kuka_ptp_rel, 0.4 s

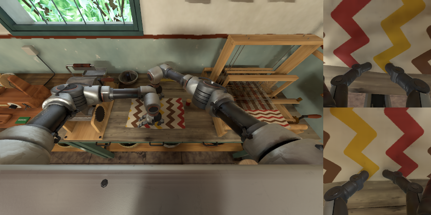R joints 67 -7 -79 31 -113 77 128, 641 42 904, 0 0 -100, 0 100 0, 24, tips 0 -25 145, 23 102 130, 0 17 145, -23 102 130. L joints 67 21 -96 96 -113 79 -12, 429 46 904, 0 0 -100, 0 -100 0, 24, tips 0 24 144, 23 -101 130, 0 -17 145, -23 -101 130. Torso joints 839. Base. Head 0 56. Camera 121 0 1557, 56 0 -83, 0 -100 0

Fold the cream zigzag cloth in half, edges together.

R: PTP_REL {A1 -0.21, A2 -0.23, A3 -0.02, A4 -0.63, A5 -0.07, A6 -0.36, A7 -0.33}
R: GRIP(27.6)
R: SET_thumb({thumb_x 0.0, thumb_y -1.2, thumb_z 0.9})
R: SET_index({index_x 0.0, index_y 1.2, index_z -0.9})
R: SET_middle({middle_x 0.0, middle_y 5.7, middle_z 1.4})
L: PTP_REL {A1 -0.21, A2 -0.09, A3 -0.09, A4 -0.30, A5 -0.18, A6 -0.23, A7 -0.12}
L: GRIP(28.1)
L: SET_thumb({thumb_x 0.0, thumb_y 7.4, thumb_z 3.0})
L: SET_index({index_x 0.0, index_y -3.4, index_z -2.0})
L: SET_middle({middle_x 0.0, middle_y -15.7, middle_z 6.0})
L: SET_ring({ring_x 0.0, ring_y -3.4, ring_z -2.0})
